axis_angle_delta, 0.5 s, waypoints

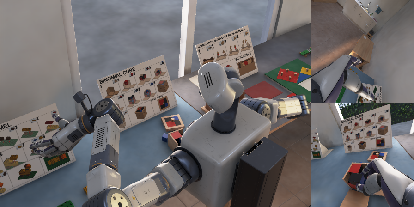R 427 -299 820, 22 74 -63, 96 -29 -1, 15, tips 15 25 124, 15 64 126, 6 45 62, -10 43 56, -22 42 51. L 403 438 1355, 93 16 -34, 28 -89 35, 96, tips 15 12 123, 21 -106 124, 4 -106 125, -13 -107 122, -28 -104 102. Base. Camera -484 860 2225, 54 -55 -63, -71 -71 1

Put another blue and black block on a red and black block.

right position: 0.3 0.2 -0.6; rotation: 0.62 -0.78 -0.06 0.5; gripper: 0.0; thumb: 0.2 1.7 -0.4; index: 0.2 -1.7 -0.5; ring: 0.0 -0.1 0.0; little: 0.0 0.0 0.0
left position: 0.0 0.0 -0.1
base: 0.0 0.0 0.0
